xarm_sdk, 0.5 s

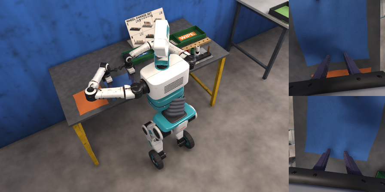R 389 113 839, 0 0 -100, 99 -11 0, 50. L 412 312 839, 0 0 -100, -99 11 0, 51. Base. Camera -932 692 2264, 58 -30 -76, -54 -84 -8
right.set_servo_cartesian([388.6, 112.7, 839.4, 180.0, 0.2, 83.8])
right.set_gripper_position(333)
left.set_servo_cartesian([411.6, 312.4, 839.2, 180.0, -0.2, -96.4])
left.set_gripper_position(335)
base.move(0.0, 0.0, 0.0)

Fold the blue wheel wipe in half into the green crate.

right.set_servo_cartesian([388.6, 112.7, 830.7, 180.0, 0.2, 83.8])
left.set_servo_cartesian([411.6, 312.6, 830.8, 180.0, -0.2, -96.4])
base.move(0.2, 0.0, 0.0)
